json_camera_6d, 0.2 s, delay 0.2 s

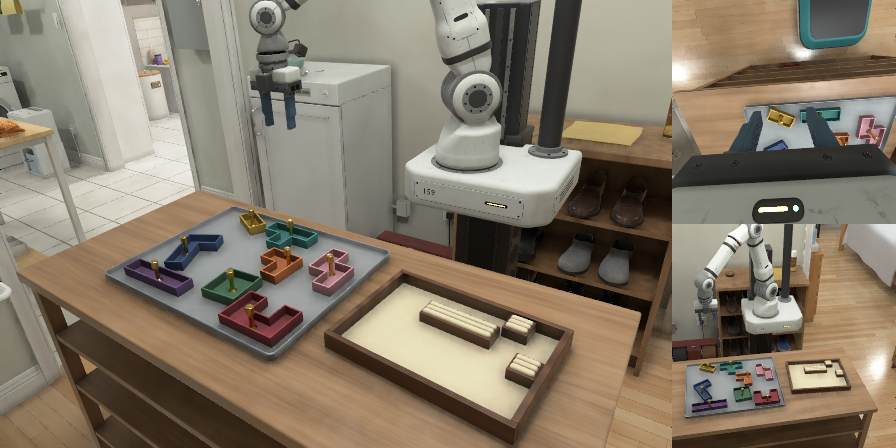R -127 -233 1119, 6 89 46, 81 22 -54, 55. Base. Camera 1378, -6 -89 -45
{"arm": {"position": [-0.127, -0.233, 1.119], "rotation": [0.577, -0.406, 0.708, 0.814, 0.220, -0.538], "gripper": 0.055}, "base": [0.000, 0.000, 0.000]}

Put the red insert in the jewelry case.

{"arm": {"position": [-0.130, -0.188, 1.044], "rotation": [0.577, -0.403, 0.710, 0.814, 0.216, -0.539], "gripper": 0.045}, "base": [0.000, 0.000, 0.000]}
